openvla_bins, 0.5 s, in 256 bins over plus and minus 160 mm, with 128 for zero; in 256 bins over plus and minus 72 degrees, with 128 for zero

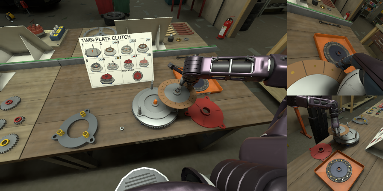R 191 -47 579, -15 59 79, 65 -54 53, 74, tips 12 -2 104, 20 85 105, 5 84 105, -9 36 47, -18 35 43. Base. Head -13 52. Camera 1431, 0 -61 -79

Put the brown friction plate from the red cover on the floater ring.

94 129 129 128 128 128 184 129 127 128 128 128 128 128 128 128 128 128 128 128 128 128 128 128 128 128 128
